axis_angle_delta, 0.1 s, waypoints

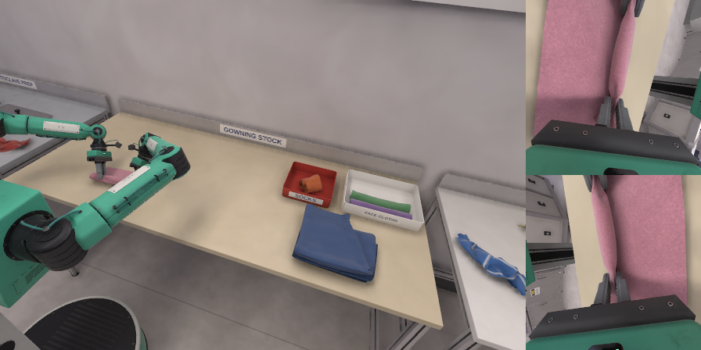R 569 -57 31, -60 20 -78, 80 7 -60, 11. L 555 108 30, -55 -31 -78, -80 -7 59, 10. Base. Camera -225 -852 901, 76 18 -62, 28 -96 7

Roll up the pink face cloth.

right position: 0.4 0.0 -0.2; rotation: -0.12 0.99 0.05 11.1; gripper: 0.7
left position: 0.4 0.1 -0.3; rotation: -0.08 1.00 -0.04 11.3; gripper: 0.7
base: 0.0 0.0 0.0
